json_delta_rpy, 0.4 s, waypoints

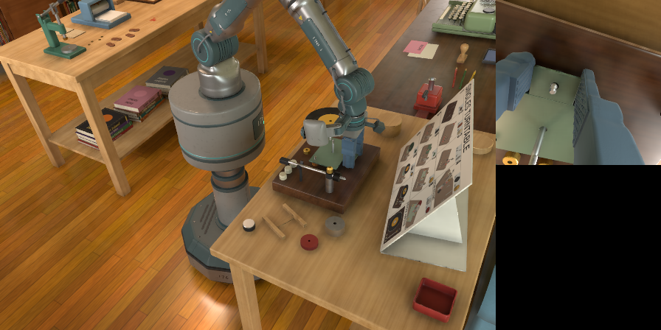R 511 -339 57, 0 0 -100, -32 -95 0, 43. Base. Camera 540 -1332 876, -25 73 -63, 97 24 -10

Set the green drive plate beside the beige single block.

{"arm": {"position": {"x": -0.2, "y": 0.8, "z": 24.3}, "rotation": {"roll": 0.1, "pitch": 0.0, "yaw": 0.0}, "grip": 0.37}, "base": {"forward": 0.0, "left": -0.1, "turn_left": 0.0}}
